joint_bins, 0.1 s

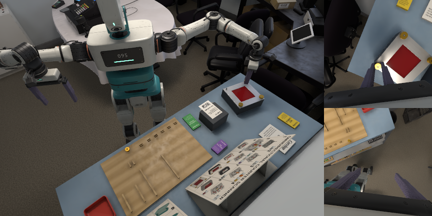R joints 124 68 -89 119 -62 112 -123, 329 -304 306, 0 0 -100, -1 -100 0, 128. L joints 86 123 -92 87 -88 85 -152, 131 705 93, 0 1 -100, 90 -44 0, 22. Torso joints 394. Base. Camera 947 166 930, -63 0 -78, 9 99 -7

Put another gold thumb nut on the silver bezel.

128 128 128 128 128 128 128 255 128 127 128 127 129 128 122 22 128 128 128 128
